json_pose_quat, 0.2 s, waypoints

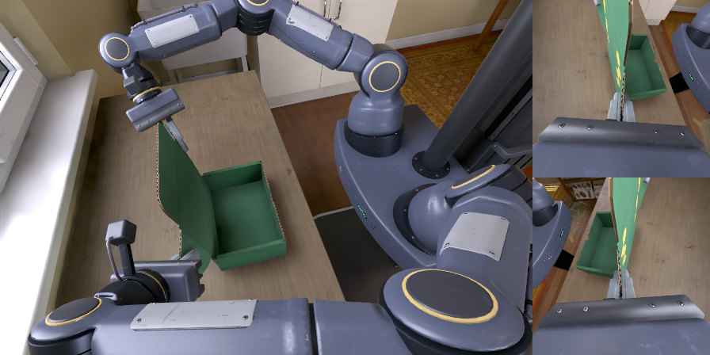R 573 -127 161, -30 60 -74, 94 30 -14, 3. L 571 135 163, -28 -61 -74, -95 27 14, 3. Base. Camera 460 332 612, -10 -58 -81, -97 24 -5
{"right": {"position": [0.573, -0.127, 0.161], "rotation": [0.327, -0.572, -0.736, -0.156], "gripper": 0.003}, "left": {"position": [0.571, 0.135, 0.163], "rotation": [0.321, 0.582, -0.730, 0.159], "gripper": 0.003}, "base": [0.000, 0.000, 0.000]}

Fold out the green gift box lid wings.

{"right": {"position": [0.573, -0.126, 0.161], "rotation": [0.341, -0.523, -0.768, -0.142], "gripper": 0.005}, "left": {"position": [0.574, 0.135, 0.162], "rotation": [0.342, 0.529, -0.763, 0.144], "gripper": 0.004}}
